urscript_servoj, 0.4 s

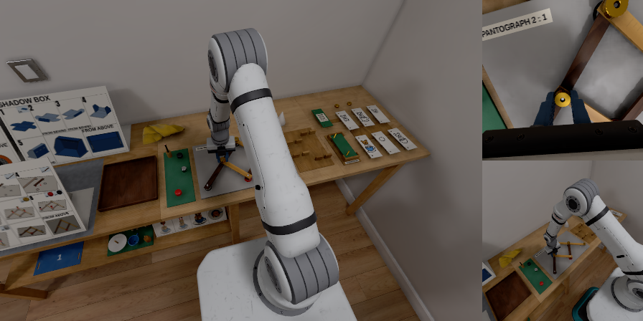R joints -8 48 107 0 26 16, 571 72 52, 0 0 -100, -13 -99 0, 23. Torso joints 580. Base. Head -14 53. Camera -4 132 803, 58 -14 -80, -24 -97 0
servoj([-0.1400, 0.8305, 1.8589, -0.0012, 0.4527, 0.2720])
rq_move(201)
set_torso([0.580])
set_base([0.000, 0.000, 0.0000])
set_head([-0.2433, 0.9252])

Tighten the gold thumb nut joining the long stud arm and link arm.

servoj([-0.1399, 0.8288, 1.8588, -0.0006, 0.4547, 0.3657])
rq_move(255)
